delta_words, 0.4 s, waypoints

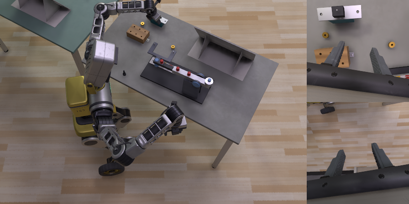R 77 1396 529, 0 100 0, 98 0 19, 59. L -1 1631 1423, 19 93 30, 66 10 -74, 58. Base. Camera 1826, -1 90 44, 100 1 0

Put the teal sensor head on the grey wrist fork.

R right 0 L right 10 down 73 away 128 ccw 15 tipright 8 B500500500
